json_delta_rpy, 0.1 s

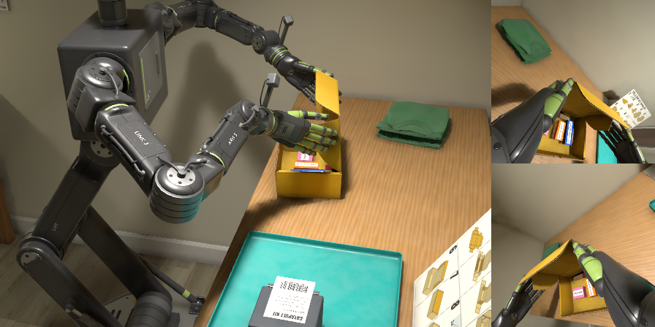R 455 28 1051, 7 97 -23, 90 -16 -41, 29, tips 55 104 74, 27 143 97, 5 153 103, -17 144 98, -40 123 85. L 466 187 1052, 15 -97 -21, -88 -23 42, 29, tips 56 -104 75, 27 -142 97, 4 -153 102, -18 -145 97, -40 -123 85. Base. Camera 529 -1366 1732, -13 85 -50, 99 14 -2

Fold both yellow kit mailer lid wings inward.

{"right": {"grip": 0.15}, "left": {"position": {"x": 2.1, "y": -3.9, "z": 0.5}, "rotation": {"roll": -0.1, "pitch": -0.1, "yaw": 2.3}, "grip": 0.28}}
